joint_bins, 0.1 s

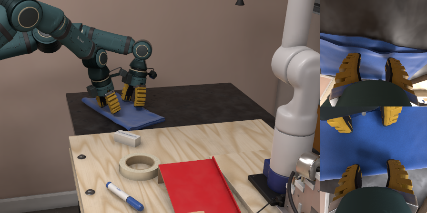R joints -29 53 -5 88 -28 34 23, 609 82 17, 26 10 -96, 38 -92 0, 55. L joints 3 71 24 39 -35 88 -141, 703 119 16, -20 -9 -97, 39 -92 0, 54. Torso joints 130. Camera 366 -1428 629, 26 89 -37, 96 -27 3

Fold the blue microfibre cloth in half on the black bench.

128 128 128 128 128 127 128 157 128 128 128 128 128 127 128 156 128
